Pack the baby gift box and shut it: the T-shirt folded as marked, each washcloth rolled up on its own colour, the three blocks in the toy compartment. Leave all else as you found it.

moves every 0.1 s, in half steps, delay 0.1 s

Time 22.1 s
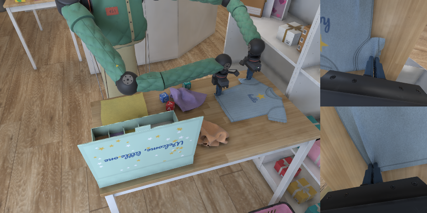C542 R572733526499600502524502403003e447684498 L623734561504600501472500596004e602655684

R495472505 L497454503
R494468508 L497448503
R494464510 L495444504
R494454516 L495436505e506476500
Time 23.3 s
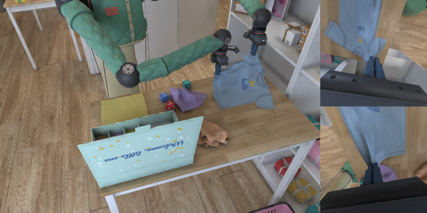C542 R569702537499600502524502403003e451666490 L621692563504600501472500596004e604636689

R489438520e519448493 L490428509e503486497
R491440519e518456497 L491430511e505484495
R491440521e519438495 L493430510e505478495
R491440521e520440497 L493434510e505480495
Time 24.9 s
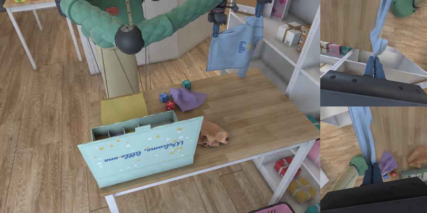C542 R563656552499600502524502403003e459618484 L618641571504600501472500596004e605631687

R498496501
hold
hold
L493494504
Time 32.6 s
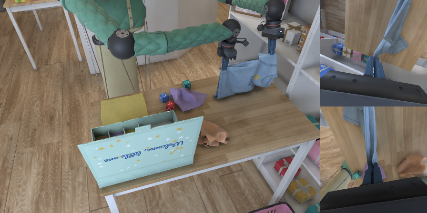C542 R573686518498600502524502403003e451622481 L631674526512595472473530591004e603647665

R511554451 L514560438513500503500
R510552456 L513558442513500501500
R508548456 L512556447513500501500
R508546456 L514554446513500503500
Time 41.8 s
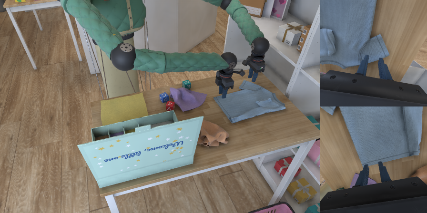C542 R572722511499600502524502403028e450638485 L621725547504600501472500596028e598654670

R486528531 L486526531
R489530520 L491530521
R493520510 L493522510
R495504504
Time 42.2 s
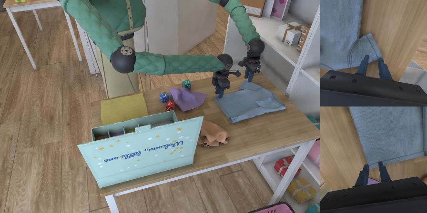C542 R570728516499600502524503403028e450643487 L618732553504600501472500596028e598652676

hold
R496496501
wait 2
R498506501 L498508501
R498516499 L497518497
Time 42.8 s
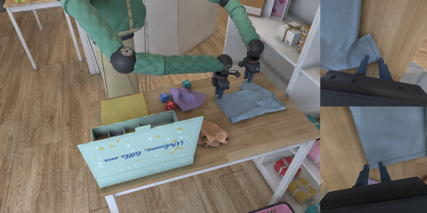C542 R570728517499600503525503403028e449643487 L618732553504600501472500596028e597652676

R498520499 L497522497
R498516499 L498516499
R498514501 L496514501
R498510501 L496510501
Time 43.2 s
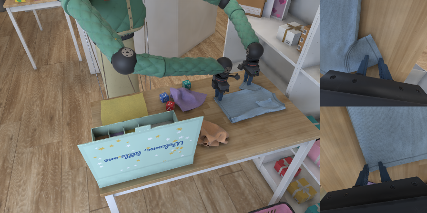C542 R570733516499600503525503403028e450645488 L618736552504600501472500596028e596655675

R498504501 L496504501
R498500501500500500493 L496502501500500500493
R499498498 L498502499
R499498496500500500490 L497502497500500500490
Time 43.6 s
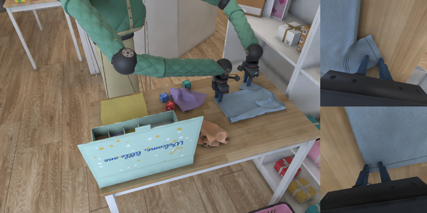C542 R570734516499600503525503403028e450646489 L618738552504600501472500596024e596656675

R498498494 L497502497499500498496
R498498494500500500490 L497502497499500498497
R498498494500500500490 L499500496
R499498496 L499500496500500500492
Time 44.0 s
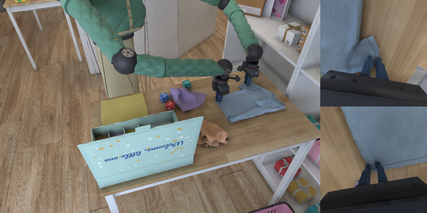C542 R570734515499600503525503403018e450646489 L618738551505600501472500596015e596656674

R499498496498500499497 L501502496500500500497
R499498496 L501502496500500500497
R499498496500500500497 L499502496
R498498494 L499502496500500500497
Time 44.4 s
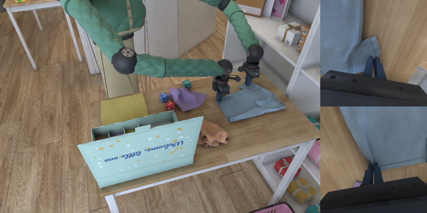C542 R571734514499600502525502403005e450646489 L618738550504600502472500596008e596657673

R497498497500500500504 L498502499500500500505
hold
R498498501500500500495 L497502503498500501495
hold
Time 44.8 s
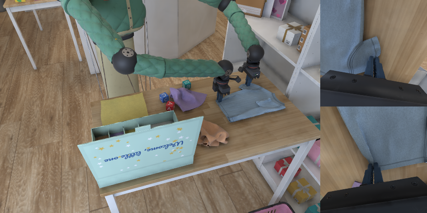C542 R571734513499600502524502403005e450646489 L619738549504600502472500596004e596658672

L498502501
hold
hold
L497502503
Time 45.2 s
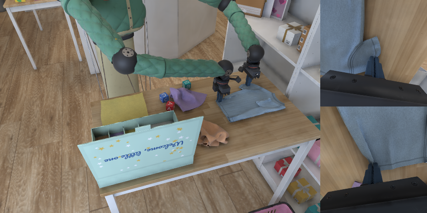C542 R571734513499600502524502403003e450646489 L619738549504600501472500596002e596658672

R497496503
hold
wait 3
R498490501502500501500 L498484501
R500482500506500500500 L499466496
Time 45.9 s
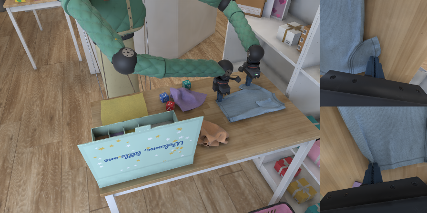C542 R571734513499600502524502403003e450646489 L619738549504600501472500596002e596658672

R500480500508500500500 L499454490
R498482499507500502500 L500454484
R497482497507500502500 L502456479
R498484494509500502500 L506458478502500499500
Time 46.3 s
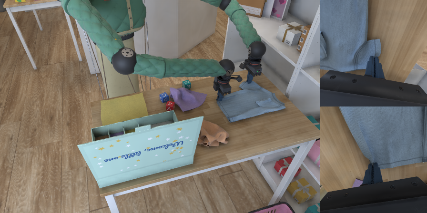C542 R571731513497600507524507403003e450645488 L619730547504600501472500596002e597655671

R498486492513500503500 L508460471506500500500
R500486492518500505500 L510460462509500502500
R503486489520500505500 L512460453511500503500
R502488485520500505500 L514460446513500503500
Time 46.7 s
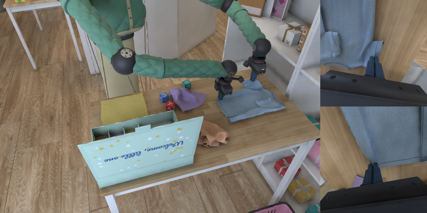C542 R572729511495599516524517404003e450646489 L621722540503600505472496596002e599657663

R502488485518500505500 L513468444513500503500
R502490485518500505500 L513478444511500501500
R503494487520500505500 L512492447511500501500
R501498489521500507500 L512502447511500503500
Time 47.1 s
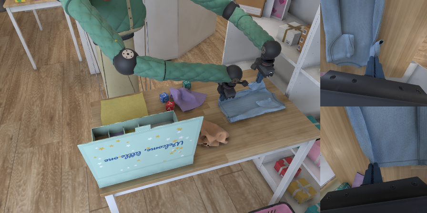C542 R573728507491595530523532408003e451647491 L625717528500599514472487595002e599661646

R501500489521500507500 L512512447511500503500
R500500485520500505500 L513518449511500501500
R501502487520500505500 L510520454511500501500
R500504492520500505500 L507518459511500501500
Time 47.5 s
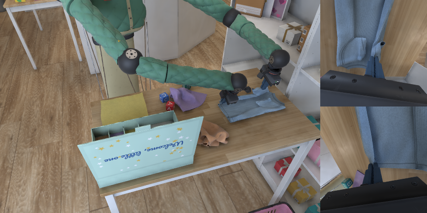C542 R574729504487588545521547414003e455650495 L628720516498597523473478594002e597665628

R498504494516500504500 L505520467509500502500
R496500495511500503500 L505520474508500500500
R495500495507500502500 L505522480506500500500
R495502497507500502500 L500524479504500501500
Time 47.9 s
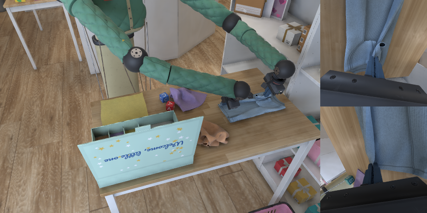C542 R575731502484582555520558421003e460651501 L630725509496595530473470592001e594666615

R496504499509500504500 L501526483504500501500
R494504502509500504500 L503526489506500500500
L503514495
L498502499
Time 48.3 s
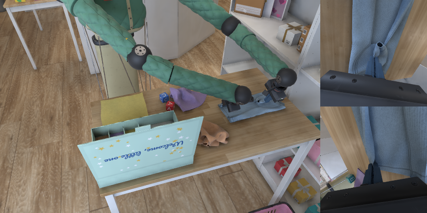C542 R575733501482577561518563425003e465651506 L631731505495594534474466590001e592667607

hold
R492494502
hold
R495496504500500500514 L496496501500500500514
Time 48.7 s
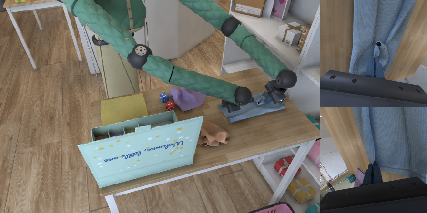C542 R574733501482577561518563425003e465651506 L631732504495594534473466590001e592667606

R493496506500500500505 L497496503500500500507
R491494507500500500510 L496498507500500500513
R491492507 L496496507
R494492508499500498517 L494496508500500500508
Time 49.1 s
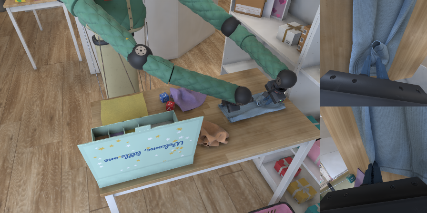C542 R574733501482577561518564425003e464651506 L631732505495594534474466590014e592667607

R494494508 L496494507
R494494508 L496496507
R495494505 L496494501
R495494497 L498494494
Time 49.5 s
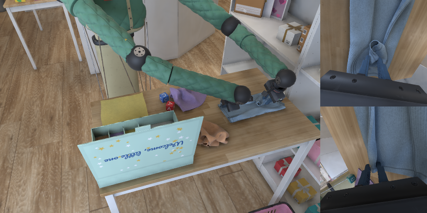C542 R574732502482577561519563425020e463652505 L631732506495594534474466590022e592668608

R498494486496500499500 L503494482496500499500
R502492477491500498500 L507492473493500498500
R503492474489500497500 L506488471493500498500
R500490477486500496500 L505482474493500498500
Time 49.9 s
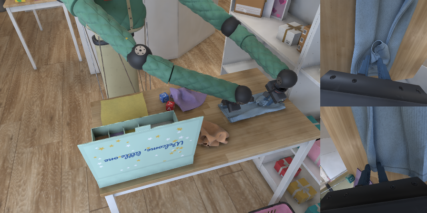C542 R575732499483579559519561423020e464650505 L632731503496595532473468591022e591667605

R498488484486500496500 L504480478491500498500
R498484486486500496500 L501476483491498496500
R499470488479500493500 L497468488486494494500
R493452490473500491500 L496458493479490491500
